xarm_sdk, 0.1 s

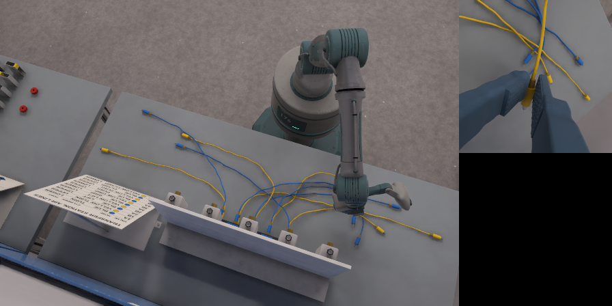R 442 405 173, -19 21 -96, -68 68 28, 10. Base. Camera 898 319 1437, -27 -26 -93, -60 80 -5
arm.set_servo_cartesian([442.1, 405.0, 173.2, 163.7, 0.8, -135.2])
arm.set_gripper_position(91)
base.move(0.0, 0.0, 0.0)

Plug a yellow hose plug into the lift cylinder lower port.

arm.set_servo_cartesian([474.0, 394.0, 192.6, 164.6, 1.2, -145.7])
arm.set_gripper_position(48)
base.move(0.1, 0.0, 0.0)
